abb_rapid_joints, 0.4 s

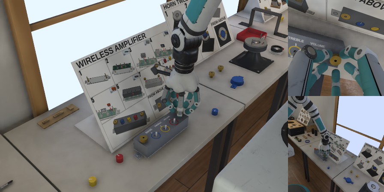R joints 17 33 121 0 26 111, 482 -131 873, 0 0 -100, -62 -79 0, 34, tips 0 -25 146, 24 -8 146, 15 21 147, -15 20 146, -24 -7 147. Torso joints 728. Base. Camera 14 549 1505, 55 -60 -58, -73 -68 0
MoveAbsJ [17.2,32.9,120.6,-0.2,26.1,111.1], vmax, fine, tool0;
g_MoveTo 34.1;
Set_thumb [0.0,-24.8,146.2];
Set_index [23.8,-7.8,146.3];
Set_middle [14.6,20.7,146.6];
Set_ring [-15.0,20.0,146.3];
Set_little [-24.2,-7.4,147.0];
Set_torso [728.3];
Set_base [0.0,0.0,0.0];

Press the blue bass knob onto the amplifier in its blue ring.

MoveAbsJ [17.9,28.9,121.4,-0.2,29.4,99.5], vmax, fine, tool0;
g_MoveTo 35.1;
Set_thumb [0.0,-25.8,146.2];
Set_index [24.8,-7.8,146.3];
Set_middle [14.4,20.6,146.6];
Set_ring [-15.1,20.3,146.5];
Set_little [-24.2,-7.3,147.0];
Set_base [0.2,0.0,0.0];
